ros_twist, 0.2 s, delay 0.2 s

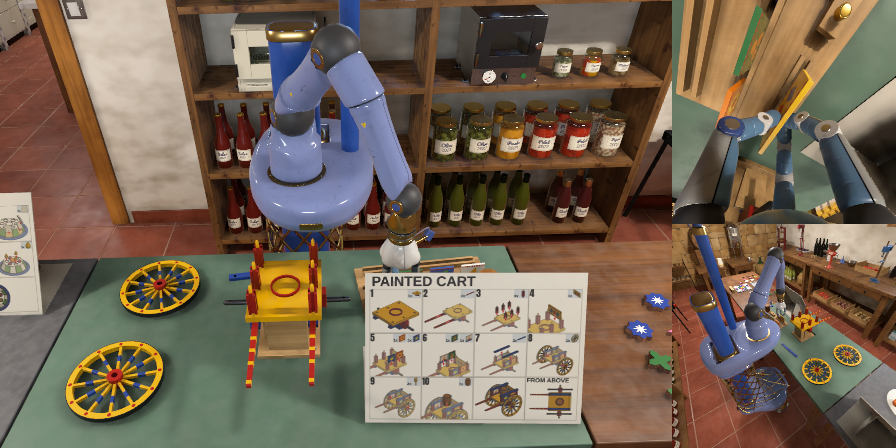R 392 240 78, 0 0 -100, 99 10 0, 2, tips 0 -13 146, 5 4 145, -6 4 145. Base. Camera 1284 90 937, -80 1 -60, 3 100 -2

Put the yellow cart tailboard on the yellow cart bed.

twist: {linear: {x: -0.002, y: -0.001, z: 0.003}, angular: {x: 0.00, y: 0.00, z: 0.00}}
gripper: {position: 0.001}
thumb: {thumb_x: 0.000, thumb_y: 0.000, thumb_z: 0.000}
index: {index_x: 0.000, index_y: 0.000, index_z: 0.000}
middle: {middle_x: 0.000, middle_y: 0.000, middle_z: 0.000}
cmd_vel: {linear: {x: 0.000, y: 0.000}, angular: {z: 0.00}}
